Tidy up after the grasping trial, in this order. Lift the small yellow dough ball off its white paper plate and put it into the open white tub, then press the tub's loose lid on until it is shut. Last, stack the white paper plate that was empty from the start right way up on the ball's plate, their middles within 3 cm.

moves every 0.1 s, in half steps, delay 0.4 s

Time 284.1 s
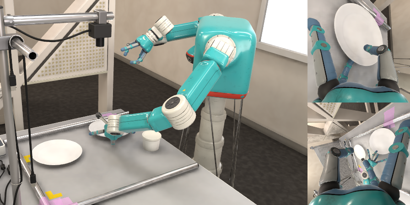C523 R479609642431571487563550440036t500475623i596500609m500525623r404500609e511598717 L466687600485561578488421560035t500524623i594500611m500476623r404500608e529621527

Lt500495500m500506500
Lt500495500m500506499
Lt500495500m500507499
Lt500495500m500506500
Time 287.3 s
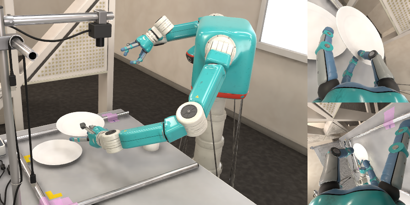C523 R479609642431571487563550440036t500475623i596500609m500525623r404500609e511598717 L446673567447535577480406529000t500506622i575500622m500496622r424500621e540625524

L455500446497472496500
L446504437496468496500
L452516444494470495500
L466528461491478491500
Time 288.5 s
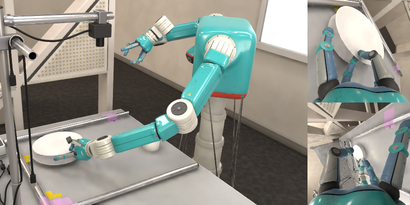C523 R479609642431571487563550440036t500475623i596500609m500525623r404500609e511598717 L432684550432548555462412530000t500506622i575500622m500496622r424500621e532625528

Lt500489493m500515491r501500500
Lt500496498m500505497r501500500
Lt500501500m500499500r499500500
Lt500502500m500498500r499500500
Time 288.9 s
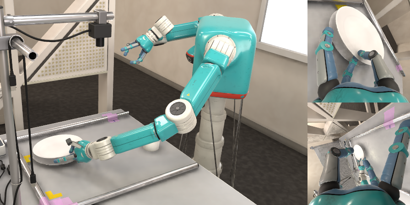C523 R479609642431571487563550440036t500475623i596500609m500525623r404500609e511598717 L432686551432550554461413531000t500506622i575500622m500496622r424500621e532626529

Lt500503500m500497500
Lt500504499m500496499
Lt500505500i510500494m500494500r491500495
Lt500503500i512500494r486500492
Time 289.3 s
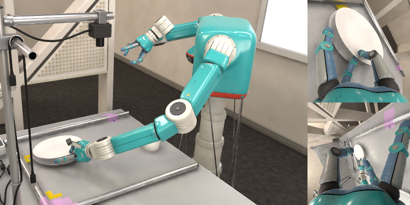C523 R479609642431571487563550440036t500475623i596500609m500525623r404500609e511598717 L432686551432550555461413531000t500507623i575500622m500495623r425500621e532626529

L503496499i512500493r486500492
L512496490i511500492m500498501r488500492
L521496481i506500495r493500494
L527494478i506500495r496500496
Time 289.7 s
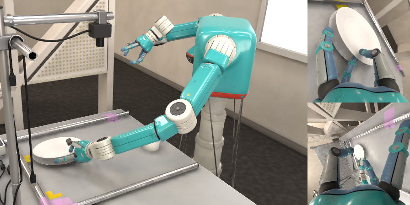C523 R479609642431571487563550440036t500475623i596500609m500525623r404500609e511598717 L432686551432550555461413531007t500511622i577500622m500491622r422500621e532626529

L529492479r497500497
L525478481r498500498
L522460482i504500497r498500498
L521438481e526450457
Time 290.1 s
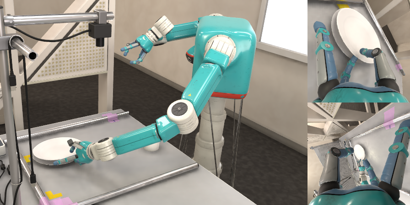C523 R479609642431571487563550440036t500475623i596500609m500525623r404500609e511598717 L434686549432550555461413531012t500512623i588500615m500487623r406500611e534626528

L521420481t500505501m500496500r498500498
L521414486t500513501i503500497m500487500r495500496
L520420488t500520500i503500497m500479500
L514438489t500521500i503500497m500474500
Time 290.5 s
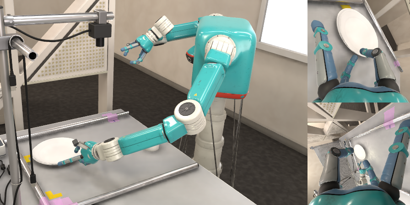C523 R479609642431571487563550440036t500475623i596500609m500525623r404500609e511598717 L439681545433550555461413531012t500512623i590500614m500487623r408500612e540622522

L508456493t500527500m500472500
L504474497t500528500m500471500
L503488499t500530499m500471499
Lt500525499m500474499
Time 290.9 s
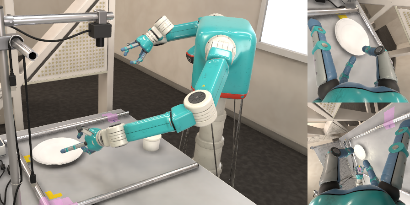C523 R479609642431571487563550440036t500475623i596500609m500525623r404500609e511598717 L444665541432550554461413531033t500524624i592500612m500478623r406500611e545609513

hold
Lt500506500
Lt500502500
hold
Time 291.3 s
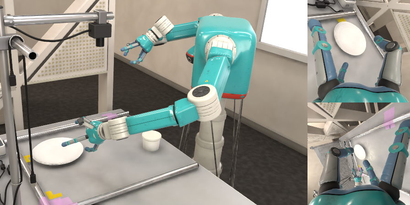C523 R479609642431571487563550440036t500475623i596500609m500525623r404500609e511598717 L445659540432550555461413531100t500557624i593500612m500444624r404500609e547604511

Lt500500499
Lt500499500
hold
hold
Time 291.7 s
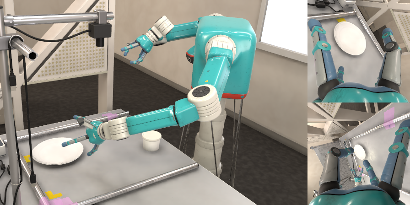C523 R479609642431571487563550440036t500475623i596500609m500525623r404500609e511598717 L445659540432550555461413531126t500573623i593500612m500427623r404500609e547604511

hold
hold
hold
hold
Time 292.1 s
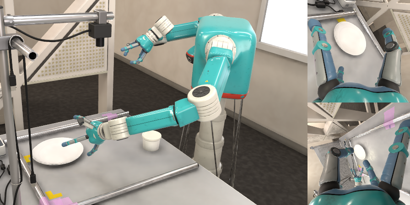C523 R479609642431571487563550440036t500475623i596500609m500525623r404500609e511598717 L445659540432550555461413531126t500573623i593500612m500427623r404500609e547604511

hold
hold
hold
hold
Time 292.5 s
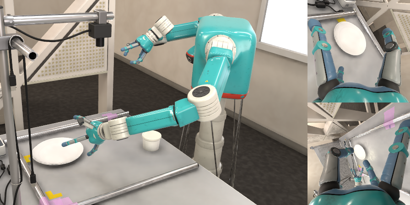C523 R479609642431571487563550440036t500475623i596500609m500525623r404500609e511598717 L445659540432550555461413531126t500572623i593500612m500427623r404500609e547604511

done
